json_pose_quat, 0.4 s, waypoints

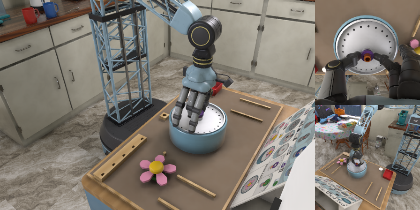R 758 -349 123, 1 -5 -100, 14 -99 5, 31, tips 0 -29 176, 30 95 176, 0 25 178, -30 95 176. Camera 1179 -950 666, -59 57 -58, 71 70 -4
{"arm": {"position": [0.758, -0.349, 0.123], "rotation": [0.023, 0.997, 0.070, 0.001], "gripper": 0.031, "thumb": [0.000, -0.029, 0.176], "index": [0.030, 0.095, 0.176], "middle": [0.000, 0.025, 0.178], "ring": [-0.030, 0.095, 0.176]}}

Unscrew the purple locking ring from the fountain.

{"arm": {"position": [0.757, -0.349, 0.120], "gripper": 0.016, "thumb": [0.000, -0.012, 0.170], "index": [0.030, 0.095, 0.177], "middle": [0.000, -0.001, 0.168], "ring": [-0.030, 0.095, 0.177]}}
